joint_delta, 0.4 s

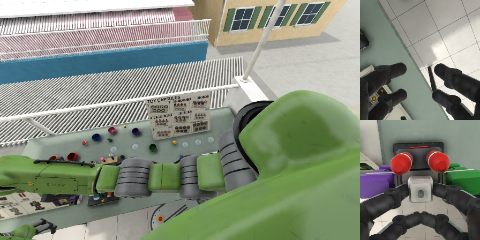R joints -57 32 44 30 128 137 -63, 388 272 249, -1 -2 -100, -37 -93 2, 21, tips 18 -17 146, 18 20 147, -18 5 141, -18 -5 141. L joints 48 -27 65 69 128 137 29, 323 466 144, 0 1 -100, -62 78 1, 32, tips 18 24 147, 18 -24 147, -18 -24 146, -18 24 147. Torso joints 830. Base. Camera 91 -38 847, 48 -32 -82, -55 -84 0

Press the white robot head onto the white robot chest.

R501499485506512485509485t500529485i500459476m500477486r500522487 L500503500497500500500499t500499499i500500500m500500500r500499500 B500500500
